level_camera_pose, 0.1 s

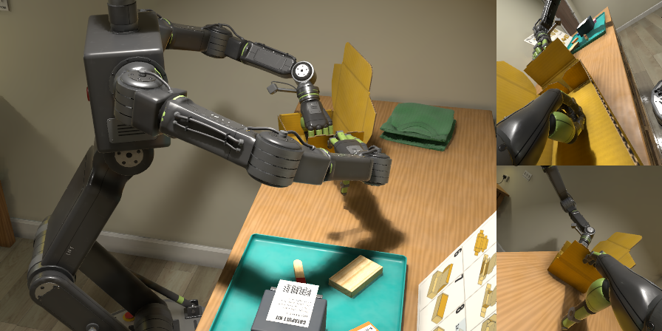R 210 811 1356, -9 86 51, -16 -52 84, 96, tips 15 -12 121, 21 115 115, 4 122 112, -12 123 111, -29 120 90. L 165 878 1583, 4 99 -15, -23 15 96, 0, tips 16 -48 118, 21 -56 123, 4 -56 122, -13 -59 122, -28 -61 110. Base. Camera 1732, -1 50 86, 100 2 0
R552703589491586551484448584096t500500500i500500500m500500500r500500500l500500500 L541720646504599485477515596000t500500500i500500500m500500500r500500500l500500500 B500500500

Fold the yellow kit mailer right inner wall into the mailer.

R552701592490584553484446583096t500503502i500498502m500499502r499498502l501498502 L541720647505598479478522595000t501489496i499512496m500504500r500504500l501504500
